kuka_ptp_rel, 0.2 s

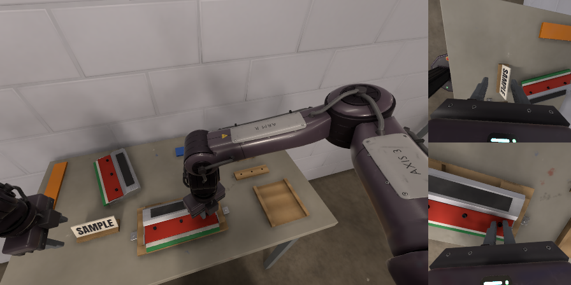R joints 93 15 -108 104 -72 -2 149, 391 -11 54, 0 0 -100, 49 -87 0, 13. L joints 120 94 -122 131 -84 -9 47, 351 367 124, 16 3 -99, 97 17 16, 50. Torso joints 798. Base. Camera 135 -7 630, 69 -8 -72, -11 -99 0

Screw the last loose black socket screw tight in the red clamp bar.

R: PTP_REL {A1 2.68, A2 -0.58, A3 -2.74, A4 0.78, A5 2.90, A6 1.77, A7 -22.26}
L: PTP_REL {A1 0.09, A2 -0.02, A3 0.10, A4 0.05, A5 -0.16, A6 0.12, A7 0.09}
SET_torso({t1 -0.8})
